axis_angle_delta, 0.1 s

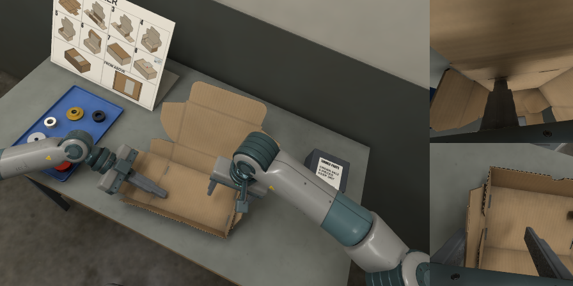R 534 -238 89, 0 4 -100, 12 99 4, 84. L 522 -56 19, -9 -86 -50, 99 -11 0, 0. Camera 266 -156 806, 51 -2 -86, 20 -97 14

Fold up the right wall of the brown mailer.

right position: 0.0 -2.6 3.9; rotation: 0.98 -0.18 0.00 5.0; gripper: 8.4
left position: -0.2 0.2 -1.8; rotation: 0.98 0.18 -0.06 2.6; gripper: 0.0
